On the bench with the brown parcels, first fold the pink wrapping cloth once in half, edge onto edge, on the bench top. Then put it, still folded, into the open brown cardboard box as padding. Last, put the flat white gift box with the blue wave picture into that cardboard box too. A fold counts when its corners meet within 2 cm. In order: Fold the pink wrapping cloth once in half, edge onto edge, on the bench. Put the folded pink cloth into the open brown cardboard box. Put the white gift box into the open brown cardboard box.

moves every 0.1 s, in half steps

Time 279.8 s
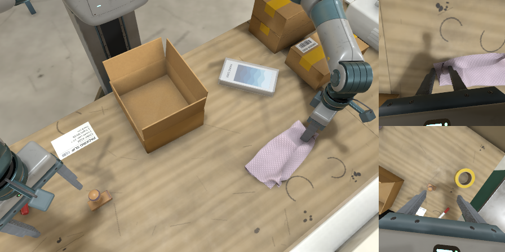C561 R434644287501600500442501419101e358579327 L592701356498600497433496426043e583630443

L508506512497498505500
L504506507495500506500
hold
L502504506498500501500
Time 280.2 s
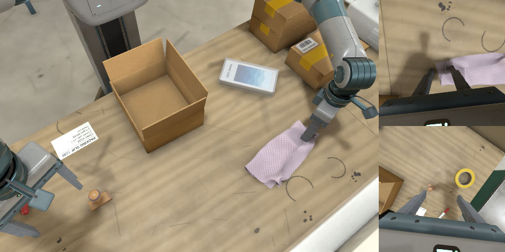C561 R434644287501600500442501419101e358579327 L593701357495600494433493426054e584631445

hold
hold
hold
L499504502500500500493
L496504501501500502486
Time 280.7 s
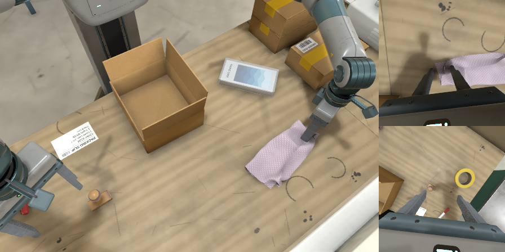C561 R434644287501600500442501419101e358579327 L593701357495600494433493426048e584631446

L493504498499500502500
L495504497499500502490
L493504496497500503490
L494504495497500503493
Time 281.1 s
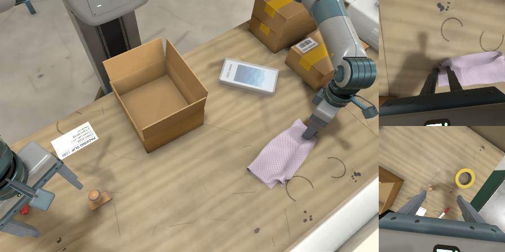C561 R434644287501600500442501419101e358579327 L592701356494600493434491426030e584631446

L493504496497500503500
L495504497497500503500
L495504497
hold
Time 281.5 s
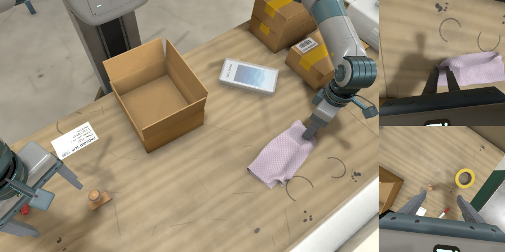C561 R434644287501600500442501419101e358579327 L592701355492599491434488426023e584631446

hold
L496504501500500500503
hold
hold
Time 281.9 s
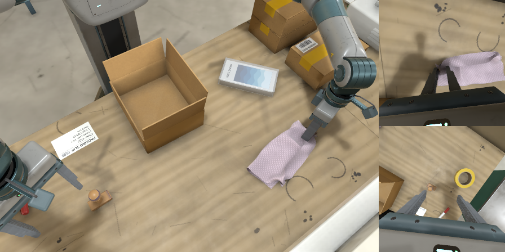C561 R434644287501600500442501419101e358579327 L591701355492599491434488426026e584631446

hold
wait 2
L496504501499500502490
L496504499495500506490
L493504498495500506492
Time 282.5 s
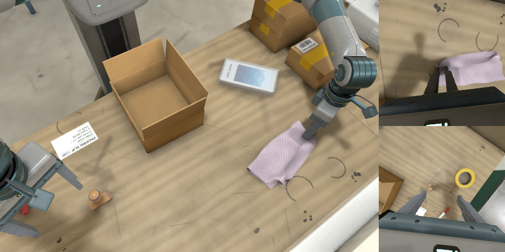C561 R434644287501600500442501419101e358579327 L591701355491599489434486426017e584632446

L493504496495500506491
L493506496495500506500
L493506496495500506495
L493504496497500503495
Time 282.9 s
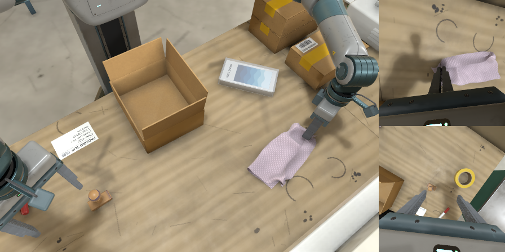C561 R434644287501600500442501419101e358579327 L590700354488598486434482427004e584632447

L493506498
L493504498
hold
L496504501500500500490
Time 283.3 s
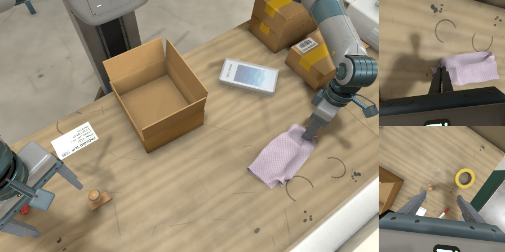C561 R434644287501600500442501419101e358579327 L590700353488598486434482427003e584632447

hold
hold
L502504506507500496510
L505506511514500490517
L508506514517500487500
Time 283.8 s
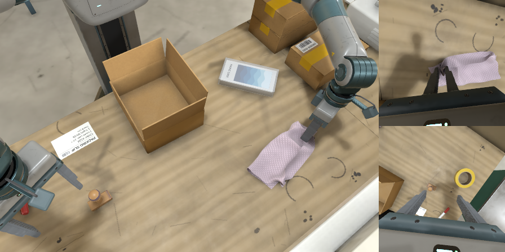C561 R434644287501600500442501419101e358579327 L590700353490599489434485427020e584632445

L513504517514500485514
L514502519512500490500
L514504519508500493511
L511502517
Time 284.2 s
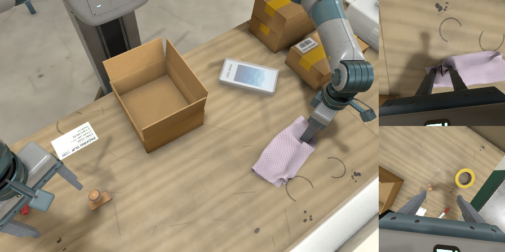C561 R434644287501600500442501419101e358579327 L592701356497600496433495426045e583630443

L508502514500500500504
R499498502 L507502510495500504500
L504504507492500507500
hold
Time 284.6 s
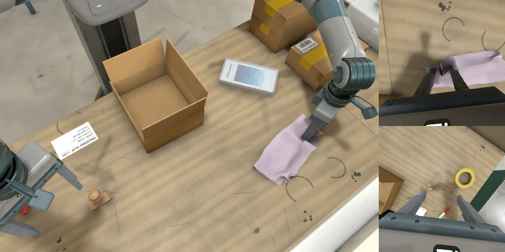C561 R434644287501600500442501419101e358579327 L593701357496600495433493426048e584630445

hold
hold
hold
L499502504499500502500
L501498504497500503500
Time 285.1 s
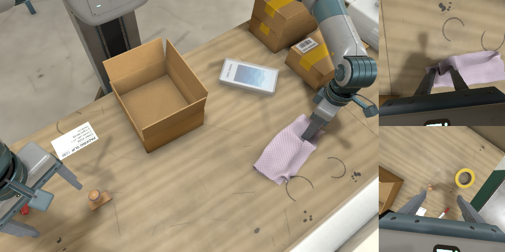C561 R434644287501600500442501419101e358579327 L593700357494600494433492426048e584631446

L501492504
L501486502
L499480502
L500476500502500499500
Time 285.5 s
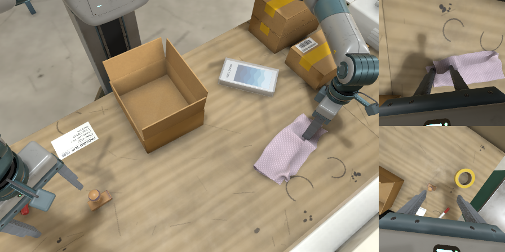C561 R434644287501600500442501419101e358579327 L594699357493599493433490426049e585630447

L500474500503500497500
L500474500505500496500
L500472500
L502470499503500497500
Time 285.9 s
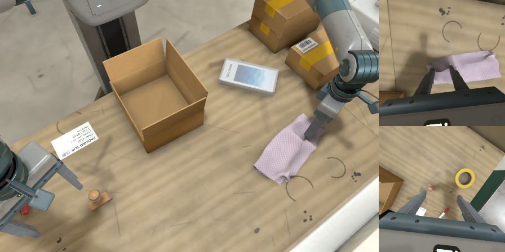C561 R434644287501600500442501419101e357579327 L594695357495600495433493426049e584627445

L502466501503500495500
L502466501505500494500
L501474502
hold
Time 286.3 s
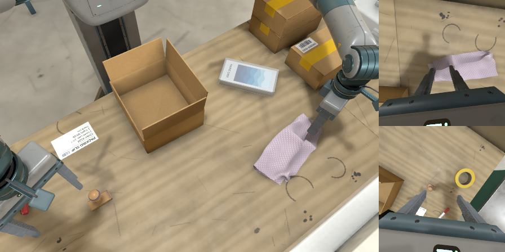C561 R434644287501600500442501419101e357579327 L594689357498600497433496426049e584624444

hold
hold
L511506509500500500493
L519512515
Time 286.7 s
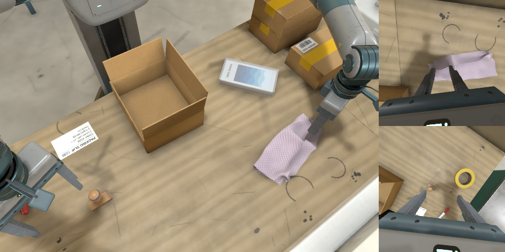C561 R434644287501600500442501419101e357579327 L594689357498600497433496426042e584624443

L521522515
L512526507
L503528503
L495526504
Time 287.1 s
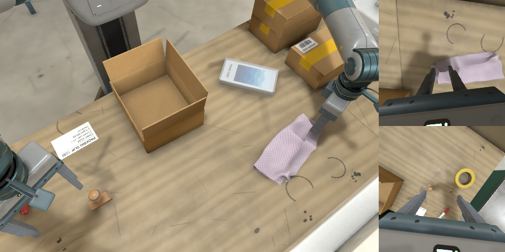C561 R434644287501600500442501419101e357579327 L597694358497600497433496426042e584626444

L492522509
L491520511498500501500
L491516511497500503500
L491516511
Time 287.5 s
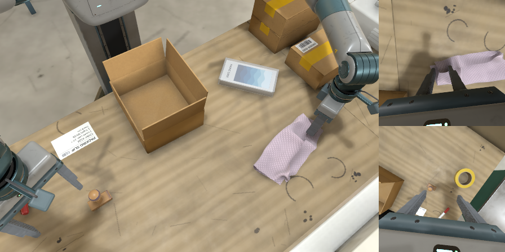C561 R434644287501600500442501419101e357579327 L596698359497600497433496426042e585628446

L492514509495500504500
L492514509495500504500
L495512506
L497510503
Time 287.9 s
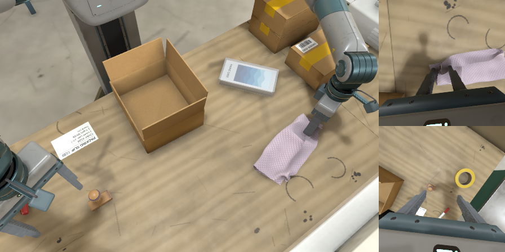C561 R434644287501600500442501419101e357579327 L595700361495600494433493426042e586630449

L498506501
hold
hold
L499504502497500505500
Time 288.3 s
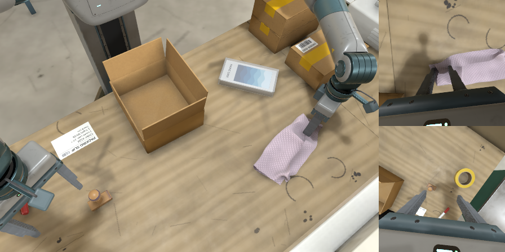C561 R434644287501600500442501419101e358579327 L595701361495600494433493426042e585631449

L499504502493500506493
L501504504492500509500
L502504506492500507495
L502504506493500506500
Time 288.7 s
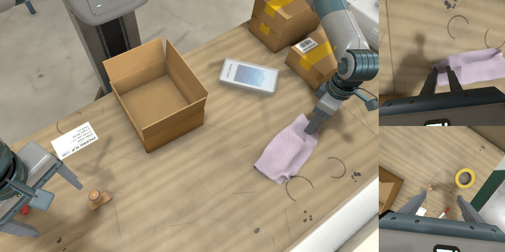C561 R434644287501600500442501419101e358579327 L595700361492599491434488426030e586631451

L502504506495500504493
L501506504499500502500
L498506501500500500495
L496506499500500500500
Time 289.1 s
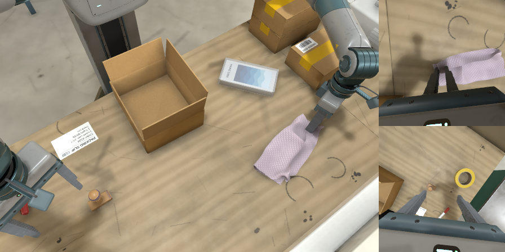C561 R434644287501600500442501419101e358579327 L595701361491599489434486426019e587632452

L493506496499500502493
L492506494495500506500
L492504494492500509500
L493504496488500510500
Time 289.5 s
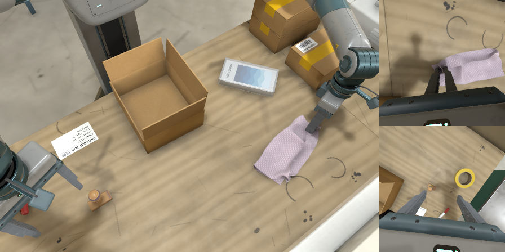C561 R434644287501600500442501419101e358579327 L595700360489599487434483426015e587632453

L493504496485500513492
L493504496484500515500
L493504498482500518494
R501498502 L495506497486500515494
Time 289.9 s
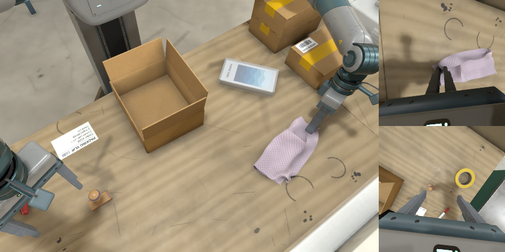C561 R434644287501600500442501419101e358579327 L594700359481596479436472428012e588634457

L496506499488500510494
hold
L496508501497500503500
hold
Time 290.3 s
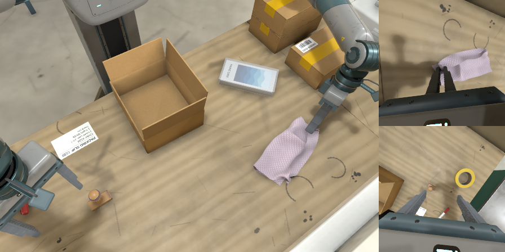C561 R434644288501600500442501419101e358579327 L594700359478594474437466430012e588636460

hold
L496506501502500499510
L494502500503500497512
L496504499505500496500
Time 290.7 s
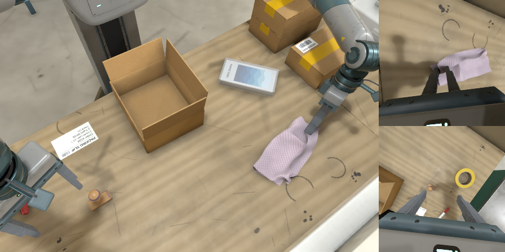C561 R434644287501600500442501419101e358579327 L593699358478594474437466430023e588635459

L494504500505500496509
L496502501505500496500
L499504504505500496508
L502504508507500496500
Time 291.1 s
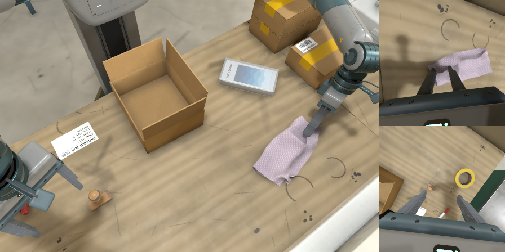C561 R434644287501600500442501419101e358579327 L593699358480595477436470429040e588634457

L505506509509500495505
L505504511507500494500
L505504511507500494500
L505502509
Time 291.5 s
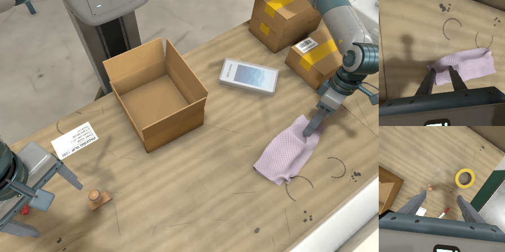C561 R434644287501600500442501419101e358579327 L593699359483597481435475428044e588633456

L502498508505500496500
L501490504507500494500
L499482502510500491500
L499470498512500490500
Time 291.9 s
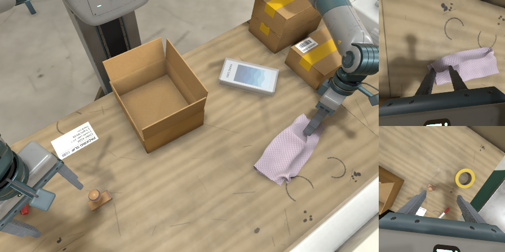C561 R434644287501600500442501419101e358579327 L594698360487598485435480427045e587632454

L503464497513500488500
L505464496513500488500
L505464496513500488500
L505470496510500491500
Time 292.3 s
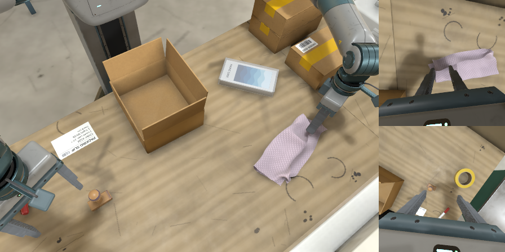C561 R434644287501600500442501419101e358579327 L595693359493599492434490426045e586627449

L503476497508500493500
L502486499
hold
hold
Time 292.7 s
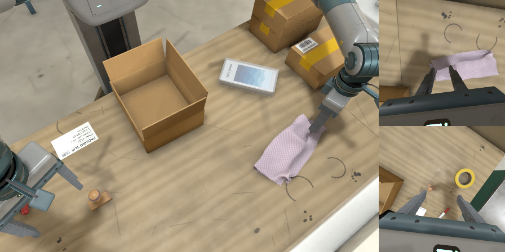C561 R434644287501600500442501419101e358579327 L595690358496600496434495425045e585625445

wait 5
L499500502
hold
hold
hold
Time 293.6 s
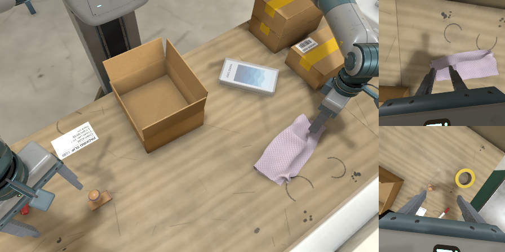C561 R434644287501600500442501419101e358579327 L595690358496600496434495426045e585625445

L501500489503490497500
L503506480508480493497
L504514478508474493500
L507522488505474494500
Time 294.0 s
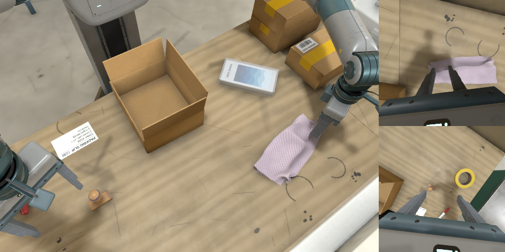C561 R434644287501600500442501419101e358579327 L595691355499600500442499419042e582624440

L505524496501482498500
L501524502
L495522506
L492522509
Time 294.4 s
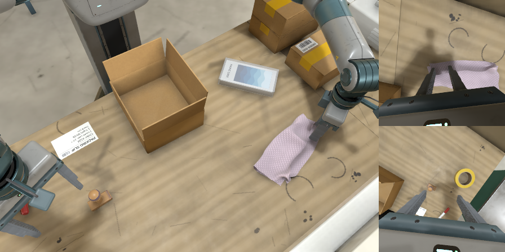C561 R434644287501600500442501419101e358579327 L596695355500600500447500415042e581626439

L490520509
L488518510
L490516507
L493514506
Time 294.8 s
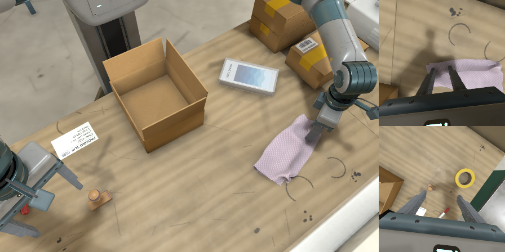C561 R434644287501600500442501419101e357579327 L594699356500600500447500415042e582629440

L495512504
L497510503
L499508502
hold
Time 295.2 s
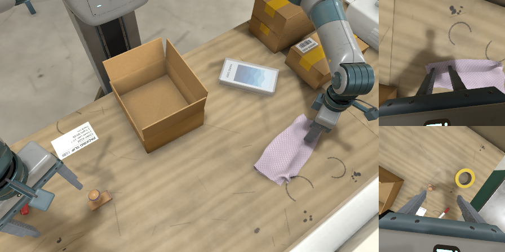C561 R434644287501600500442501419101e358579327 L594701356500600500447500415042e582629441

L499506502500498500490
L499504502500498500490
L499504502500500500503
hold
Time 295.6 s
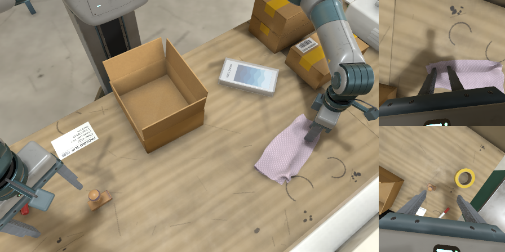C561 R434644287501600500442501419101e358579327 L594701356500600500447500415035e582629441

L499504504500500500490
L499506504501500502490
hold
hold
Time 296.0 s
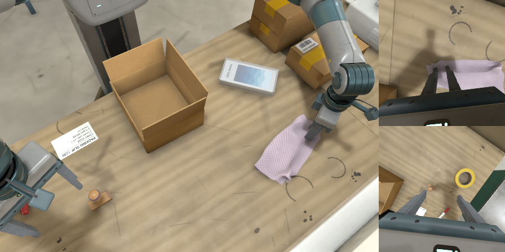C561 R434644287501600500442501419101e358579327 L594700356500600500447500415026e581629440

L499506502498500501492
hold
hold
L499506502500500500503
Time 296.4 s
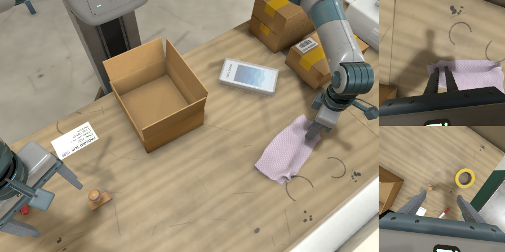C561 R434644287501600500442501419101e358579327 L594700356500600500447500415018e582630441

hold
hold
hold
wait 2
L502506506501500502504
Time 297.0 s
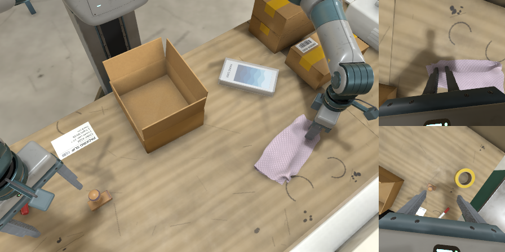C561 R434644287501600500442501419101e358579327 L594700356500600500447500415021e582630441

L505506509501500502512
L506506513
L506506515500500500508
L506504515503500497500
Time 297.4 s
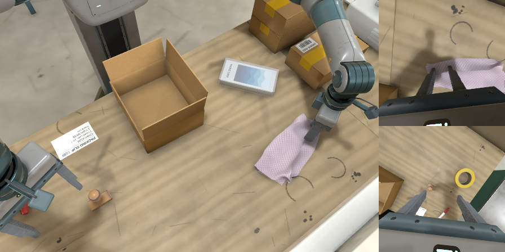C561 R434644287501600500442501419101e358579327 L594701357500600500447500415040e582630442

L508504514507500496507
L508502514512500492500
L508500514514500492511
L510500518
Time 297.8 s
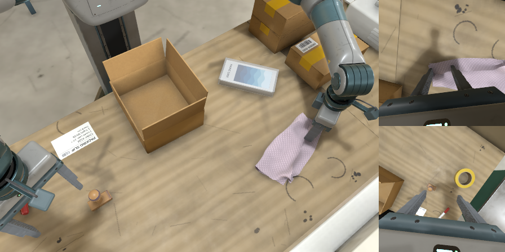C561 R434644287501600500442501419101e358579327 L595700359504600506447507415058e581628440

L508502519504500499513
L511506522497500503500
L510508520492500507507
L510508518490498507500
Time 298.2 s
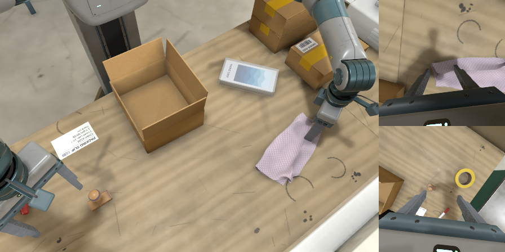C561 R434644287501600500442501419101e358579327 L597700361502600503447503415079e583629443

L506508513488498508500e514506531
L503508510490500507500
L502506506491500505500
L501506504495500504500
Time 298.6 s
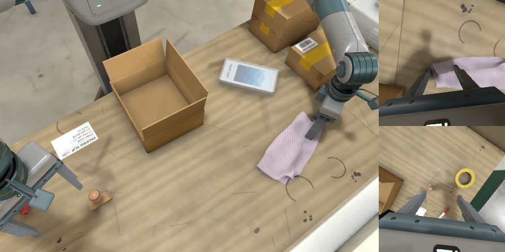C561 R434644287501600500442501419101e358579327 L597701362498600496447495415078e586629449

L499504504
hold
hold
L498504501500500500493
L495504497498500501485
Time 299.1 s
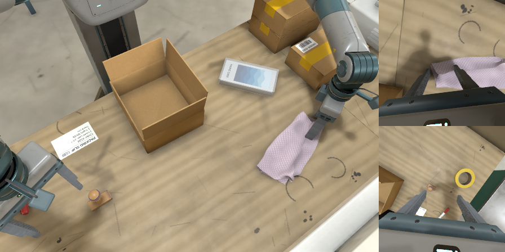C561 R434644287501600500442501419101e358579327 L598701362498600496447495415072e586630449

L494504493
L491504492499500502490
L491504490499500502490
L491504490499500502490
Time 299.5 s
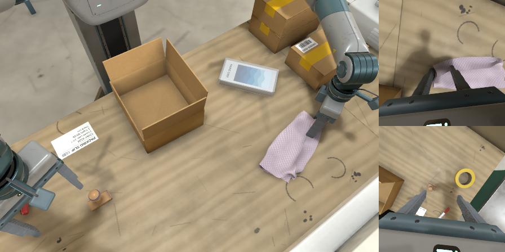C561 R434644288501600500442501419101e358579327 L597701361497600495448494415054e585630449

L491504490496500501490
L491504492496500501494
L491504492
L491504492497500503492
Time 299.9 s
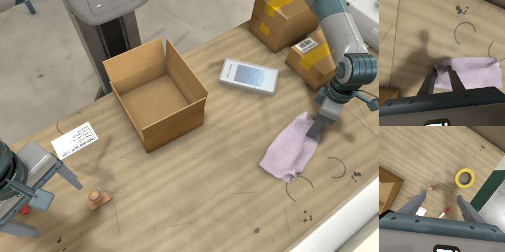C561 R434644287501600500442501419101e358579327 L596701359496600493448492415038e585630448

L491504490
L494504493497500503495
L494504493497500503500
L494504495497500503500
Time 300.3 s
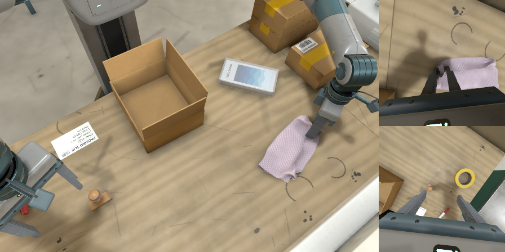C561 R434644287501600500442501419101e358579327 L595701357495599491448490415026e585631448

hold
hold
L496504499498502501500
hold
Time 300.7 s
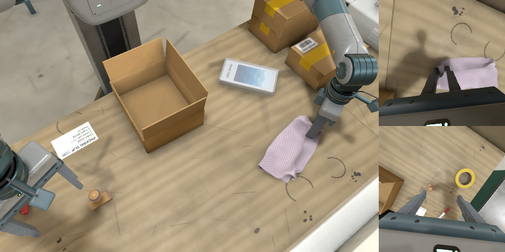C561 R434644288501600500442501419101e358579327 L594701357494599491448489415026e585631448

hold
L496504499499500502497
L495504497
L495504497497500503497
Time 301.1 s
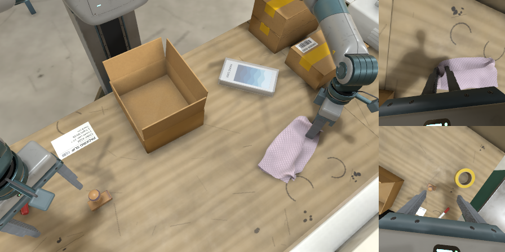C561 R434644287501600500442501419101e358579327 L594701357494599490448488416022e585631448

L494504495
L494504495495500504497
L494504495493500504500
L495504497495500504497
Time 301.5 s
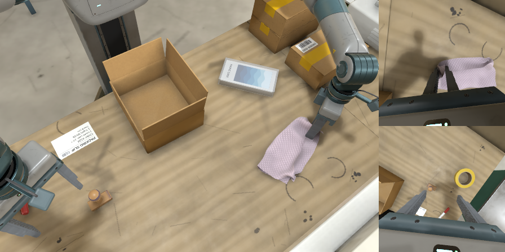C561 R434644288501600500442501419101e358579327 L594701356492599487448485416018e585631449

L495504497
L498504499498500501497
hold
L498504501500500500497
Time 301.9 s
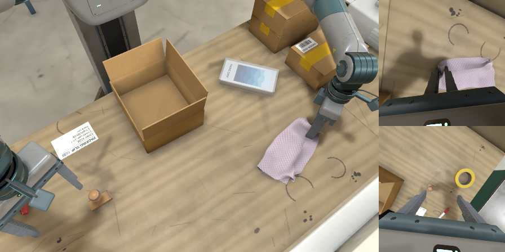C561 R434644287501600500442501419101e358579327 L594701356492599486448484416015e585632449

hold
L498504501499502502500
L496504501497502503500
L496504499495500504500
